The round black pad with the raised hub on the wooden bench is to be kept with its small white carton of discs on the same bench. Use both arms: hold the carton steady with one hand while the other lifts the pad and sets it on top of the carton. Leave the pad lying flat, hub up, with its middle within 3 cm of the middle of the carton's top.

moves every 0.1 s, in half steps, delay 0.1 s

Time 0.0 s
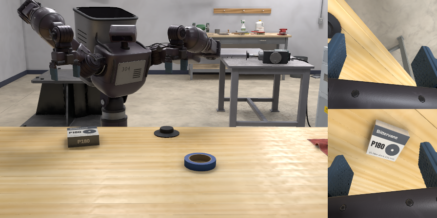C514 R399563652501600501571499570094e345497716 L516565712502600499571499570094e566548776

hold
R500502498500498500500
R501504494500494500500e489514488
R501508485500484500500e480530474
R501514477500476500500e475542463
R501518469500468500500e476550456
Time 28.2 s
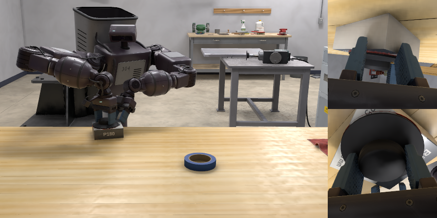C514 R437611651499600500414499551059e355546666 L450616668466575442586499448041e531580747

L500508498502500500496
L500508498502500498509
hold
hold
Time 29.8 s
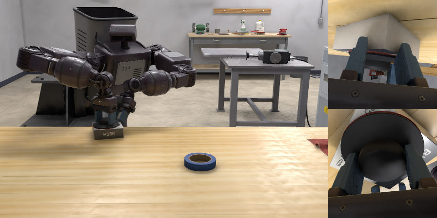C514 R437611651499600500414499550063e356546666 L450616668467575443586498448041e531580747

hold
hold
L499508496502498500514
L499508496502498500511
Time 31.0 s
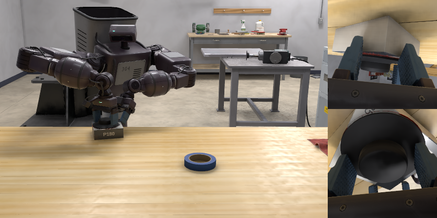C514 R437611651498600500414499551083e356547666 L450617668467575443586499449052e531580747

R500476502500500500511 L510486516500500500536
R513466520 L520470534
R527464545 L531456556500500500537e553484525
R543474572e525510482 L544448574e568482536
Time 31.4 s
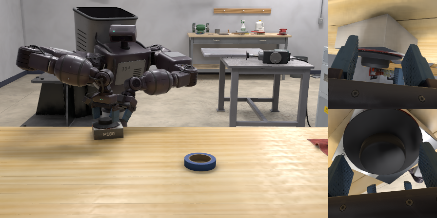C514 R438607652499600500414499551094e356545667 L452614671467575443586499449070e534579748

R551488587 L550448585502500500510e574478545
R551508587 L554446590e574472553
R542528576 L552446591
R526552549 L551448587
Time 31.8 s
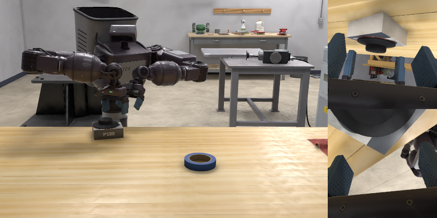C514 R447604668499600500414499551094e362549662 L461603688467575443586498449094e549574757

R510568516 L549452579
R497566497502500500500 L537462563
R494550493 L524476544
R497528497 L511490522
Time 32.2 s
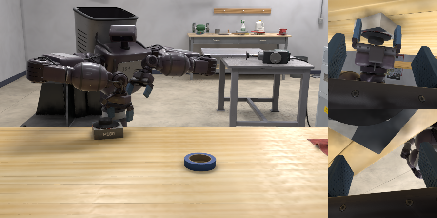C514 R450616674498600500414498551094e367558659 L471593704467575443586498449094e561568768

R500512498
L500500502
hold
hold
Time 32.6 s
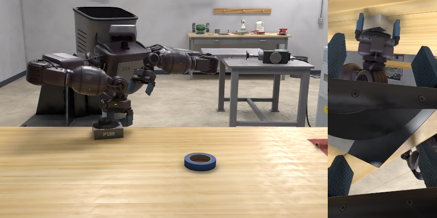C514 R450620674499600501414499550094e367559659 L472592707467575443586499449094e562567770

hold
R493502489
R487500478
R480500466500502500500
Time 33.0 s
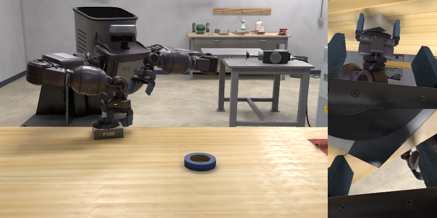C514 R450620673499600501414499550094e366559659 L472592707467575443586499449094e562567770

R474500459
R467500454
R461500454
R449500448
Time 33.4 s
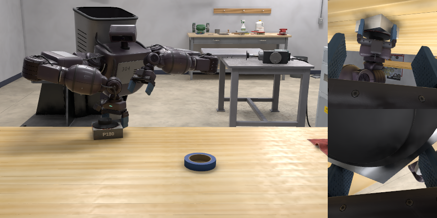C514 R445619665499600501414499551094e362555662 L473592707467575443586499449094e562567770

R439502440
R433502431
R433502431
R441502442
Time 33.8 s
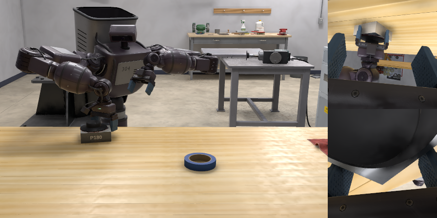C514 R433620653499600501414499551094e354546667 L472592707467575443586499449094e562567770

R455500457
R479492482
R499478506
R517456529
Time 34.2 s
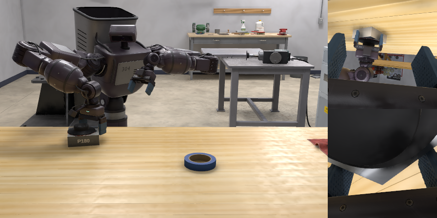C514 R424619644499600501414499551094e351541671 L472592707467575443586499449094e563567770

R525436539
R525416537
R518406527
R512404518
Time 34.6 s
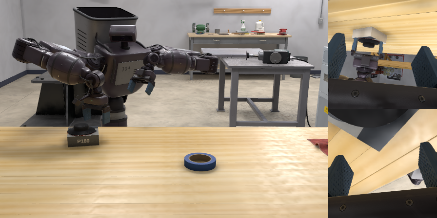C514 R428607651499600500414499551094e350537673 L472592707467575443586499449094e562567770

R507414515
R506436509
R503460505
R502482502
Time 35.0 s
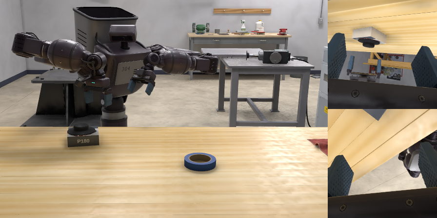C514 R430590654499600500414499551094e349532676 L472592707467575443586499449094e562567770

hold
hold
R500500500
hold
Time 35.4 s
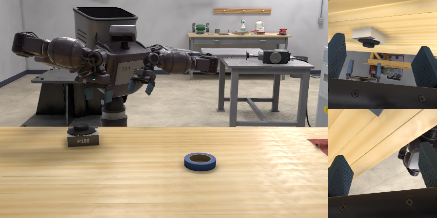C514 R430587654499600501414499551094e349532676 L472592707467575443586499449094e562567770

hold
hold
hold
hold
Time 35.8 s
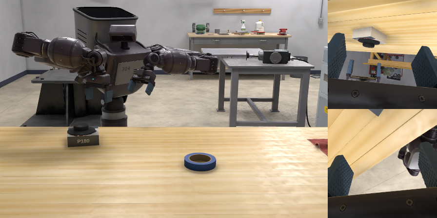C514 R430587654499600501414499551094e349532676 L472592707467575443586499449094e562567770

hold
hold
hold
hold
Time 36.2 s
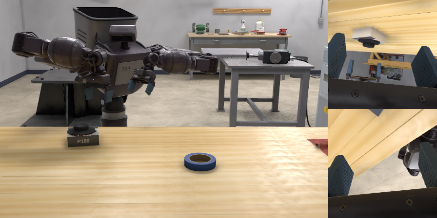C514 R430587654499600501414499551094e349532676 L472592707467575443586499449094e562567770

hold
hold
hold
hold
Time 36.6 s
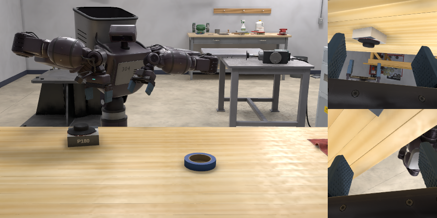C514 R430587654499600501414499551094e349532676 L472592707467575443586499449094e562567770

done
